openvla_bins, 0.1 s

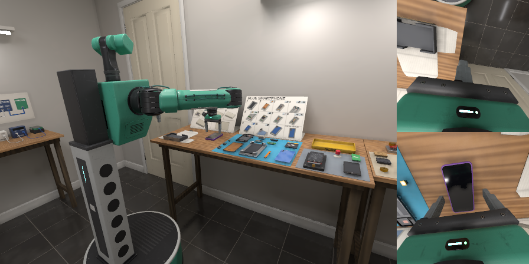R 108 -7 1423, 7 96 29, -85 -10 52, 95. L -310 -90 1540, 7 96 28, -81 -11 57, 0. Base. Camera 449, -7 -96 -28

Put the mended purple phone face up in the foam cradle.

127 128 128 128 128 128 221 128 128 128 128 128 128 1 128 128 128
